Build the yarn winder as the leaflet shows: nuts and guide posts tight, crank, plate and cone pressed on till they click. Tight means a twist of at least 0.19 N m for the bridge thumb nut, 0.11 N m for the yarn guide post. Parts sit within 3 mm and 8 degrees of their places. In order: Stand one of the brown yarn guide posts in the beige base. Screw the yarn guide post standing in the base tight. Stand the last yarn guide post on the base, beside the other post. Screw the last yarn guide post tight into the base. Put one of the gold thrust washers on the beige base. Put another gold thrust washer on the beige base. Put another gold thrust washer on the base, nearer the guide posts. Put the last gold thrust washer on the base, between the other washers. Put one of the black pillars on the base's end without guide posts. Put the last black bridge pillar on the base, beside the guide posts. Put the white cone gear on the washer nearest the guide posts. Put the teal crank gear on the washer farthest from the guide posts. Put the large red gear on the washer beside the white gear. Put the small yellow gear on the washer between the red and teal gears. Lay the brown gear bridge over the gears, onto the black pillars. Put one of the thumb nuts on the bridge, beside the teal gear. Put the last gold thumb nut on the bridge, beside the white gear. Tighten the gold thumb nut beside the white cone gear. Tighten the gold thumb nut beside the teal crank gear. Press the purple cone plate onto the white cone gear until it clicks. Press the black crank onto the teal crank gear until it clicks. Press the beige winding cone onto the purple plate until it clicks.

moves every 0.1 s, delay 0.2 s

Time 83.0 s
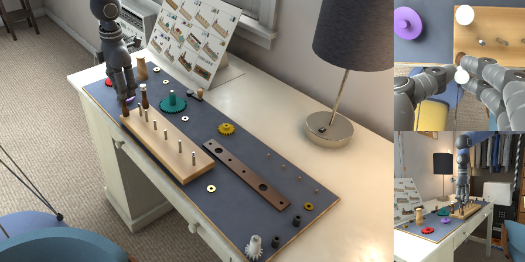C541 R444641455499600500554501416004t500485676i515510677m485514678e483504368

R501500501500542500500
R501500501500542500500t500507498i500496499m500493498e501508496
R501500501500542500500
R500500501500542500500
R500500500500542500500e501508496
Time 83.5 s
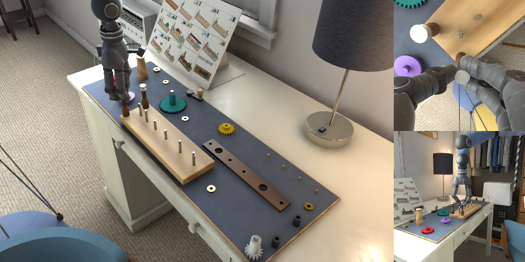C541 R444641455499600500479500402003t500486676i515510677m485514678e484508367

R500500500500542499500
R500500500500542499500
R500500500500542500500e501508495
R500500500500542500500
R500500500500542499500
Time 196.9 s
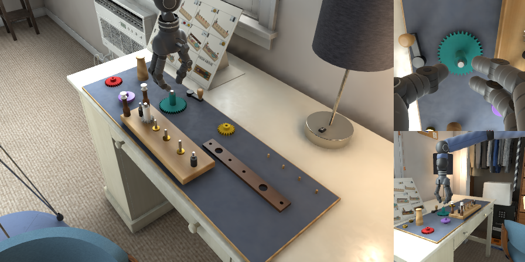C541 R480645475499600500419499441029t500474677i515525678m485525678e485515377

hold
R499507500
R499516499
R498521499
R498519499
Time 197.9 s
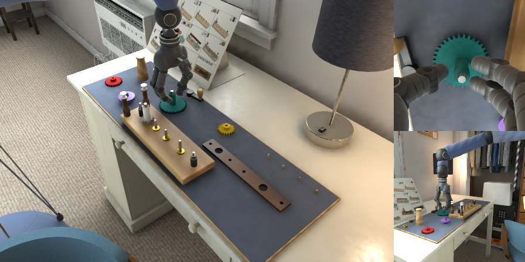C541 R480656475499600500419499441029t500474677i515525678m485525678e486522378

hold
Rt500505500i500496500m500495500
Rt500506500i500495500
Rt500506500m500495500
Rt500506500i500495500m500494500
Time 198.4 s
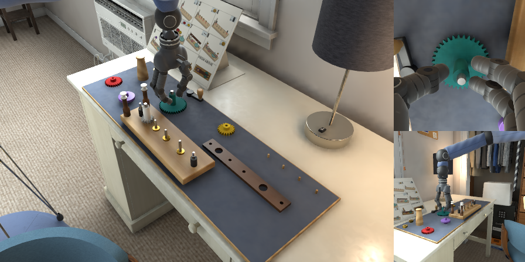C541 R480657475499600500419500441022t500478677i515523678m485522678e486523378

Rt500506500i500495500m500495500
Rt500506500i500495500m500494500
R499498501t500500499i500495500m500499499
R499495501t500503499i500499500m500497499
R498491500t500507497i500497498m500495498
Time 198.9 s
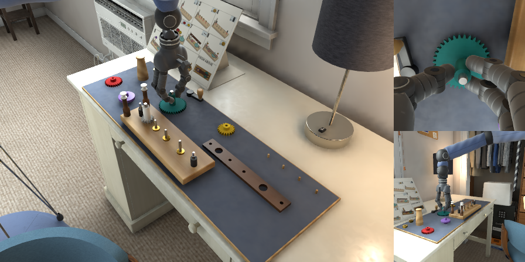C541 R480657475499600500419500441012t500483678i515517678m485517679e486523378

R498485500t500511496i500496498m500493498e499490498
R498481501t500510496i500494497m500492497
R498486501
R499494501
hold
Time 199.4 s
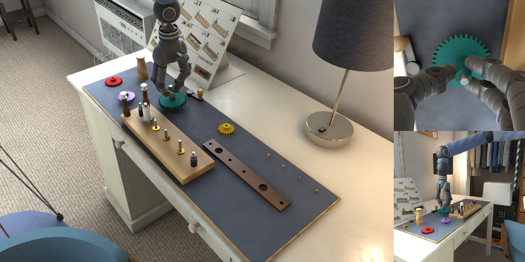C541 R480651475499600500419500441009t500485676i515516678m485516678e486518378

hold
R500491493
R501484485
R503482473
R503485463
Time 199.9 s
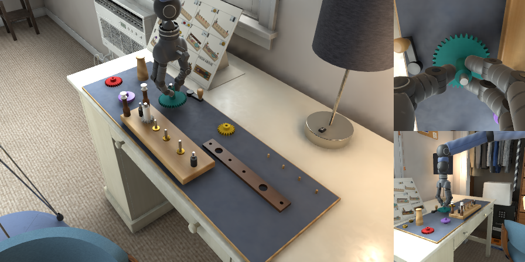C541 R481649473499600500419500442009t500485676i515516678m485516678e486518376

R505486455500499501500e497491455
R506487452
R506486451
R505486451499499501500
R505486451e490496450
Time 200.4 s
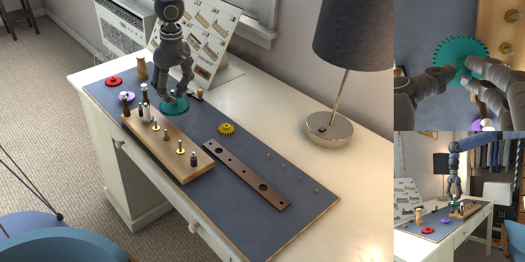C541 R484642451499600501419500441009t500485676i515516677m485516678e484512355

R506485452500499501500e487494451
R505486452e485494452
R505487454499499501500e485498455
R505490459e486501460
R505495467
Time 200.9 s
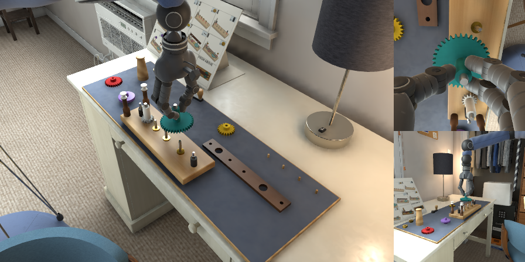C541 R487635425498600501420499439009t500485676i515516677m485516678e478509327

R503503480499500501500
R500510492
R499508499
hold
hold
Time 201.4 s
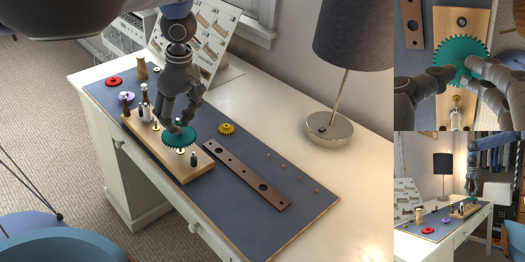C541 R489637412496600501421497439009t500485676i515516677m485516678e473511313

hold
R499501501500498499500
R500504502500497499500
R499505502
R499504501
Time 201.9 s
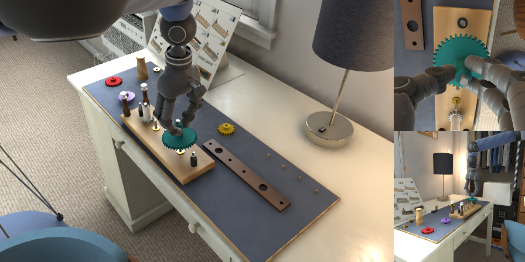C541 R489638412497600501422498437009t500485676i515516677m485516678e473512314

R499504501500500500500
R499504501
R498503501
R498500500
hold
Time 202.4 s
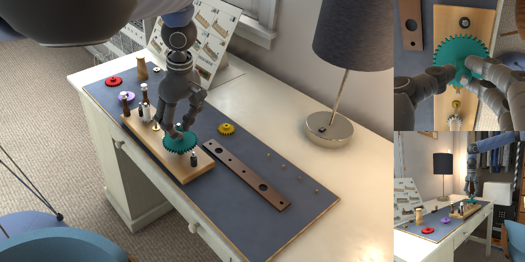C541 R489641413497600500423498437009t500485676i515516677m485516678e474513315

hold
R499505501
R499513501
R499516500e503508504
R499514500
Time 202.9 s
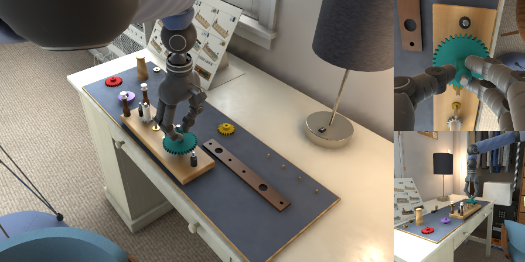C541 R489643413497600500423498437009t500485676i515516677m485516678e474514315

R498509500
R498504500t500506498i500495499m500494498
R498500500t500502499i500498499m500498499
Rt500499500i500501500m500501500
Rt500498500i500502500m500502500
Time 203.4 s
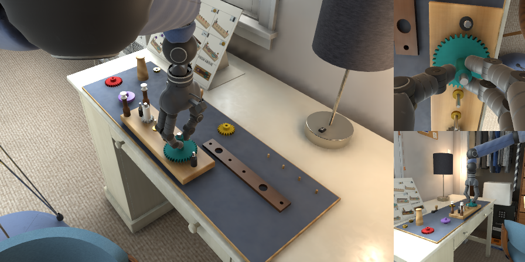C541 R489649413497600500423498437009t500485677i515517678m485516678e475517316

Rt500497500i500504500m500504500
Rt500496500i500505500m500505500
Rt500493500i500506500m500505500
Ri500503500
hold
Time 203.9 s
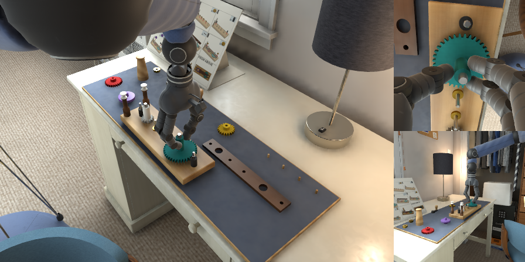C541 R489649413497600500423498437018t500480677i515521678m485521678e475517316

hold
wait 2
R499485500
R499474500
R498479500
R498492501
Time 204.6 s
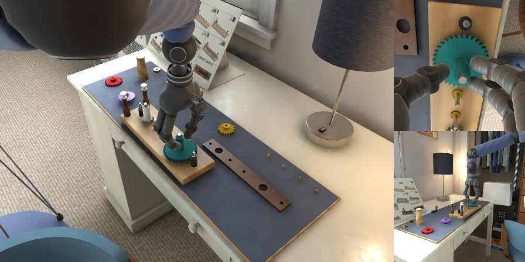C541 R489645413497600501423498437025t500475677i515523678m485523678e474515315

R499498501
hold
hold
Rt500490503i500509503m500510503
Rt500470506i500530506m500528505
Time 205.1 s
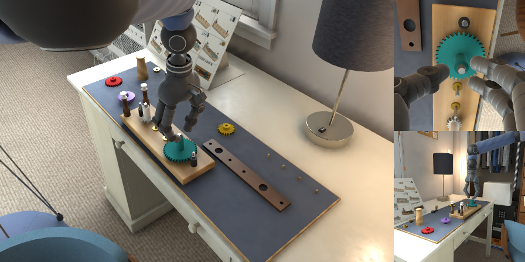C541 R489642413497600500423498437025t500475677i515523678m485523678e474514315

Rt500450504i500553503m500550503
Rt500448498i500554498m500551498
Rt500464494i500535495m500536495
Rt500481495i500519495m500522495
Rt500489496
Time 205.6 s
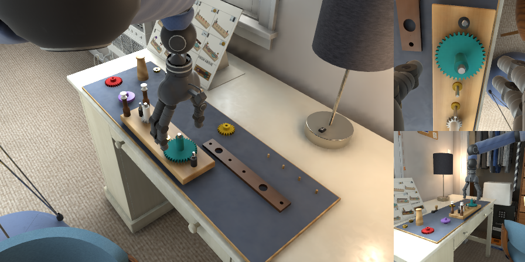C541 R489642413497600500423498437119t500428682i515571683m485569683e474514315

hold
R498497501t500503499i500497499m500496499
R497490503t500513500i500489500m500488500
R495482506t500513500i500489500m500489500e499491502
R489478516t500511500i500489500m500489500e502489511
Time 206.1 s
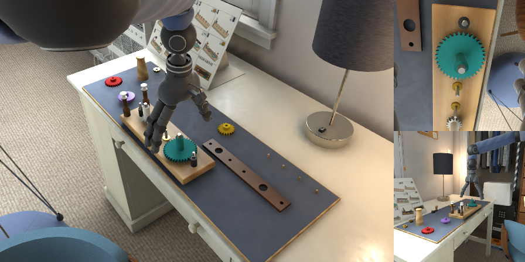C541 R489641413497600500423498437152t500410677i515587678m485586678e474513315

R481479527t500507500i500489500m500489500e506490521
R474486537t500506500i500489500m500489500e510492532
R471493543t500506500i500489500m500489500e512494539
R469497546t500506500i500489500m500489500e512497543
R468499546t500507500i500489500m500489500e511498546
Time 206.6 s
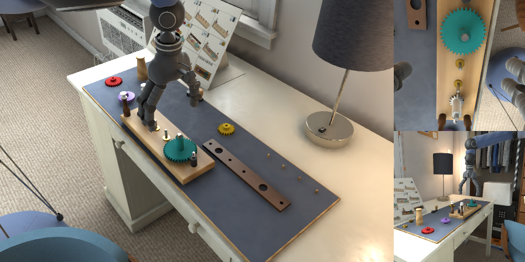C541 R480633426497600500423498437119t500426677i515568678m485568678e478507328

R468500546500500499500t500508500i500489500m500489500
R468500546t500509500i500489500m500489500
R468500546t500509500i500489498m500488498
R468500546501499500500t500509499i500488492m500488492e505502548
R468500546t500509500i500488487m500488487e503500548
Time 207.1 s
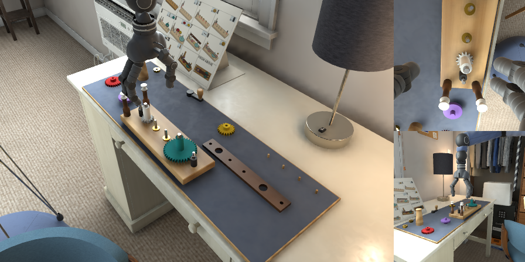C541 R466633448498600500422498437094t500437677i515553678m485553678e482506350

R468499546t500509500i500488485m500488485e500501552
R468499546t500512493i500489489m500490489e499503550
R468500546t500512489i500490494m500490494e497504550
R468501545501500499500t500512485i500492498m500492498
R469502545t500512488
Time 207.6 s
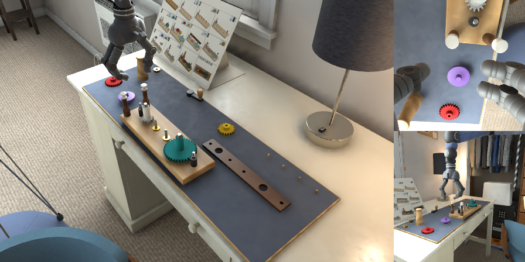C541 R447633475498600500423499436055t500454673i515532661m485532661e483506386

R469505545t500509493
R469509545t500507497e488510552
R470516543500500499500t500505499
R472521539t500494503
R477528531t500503500
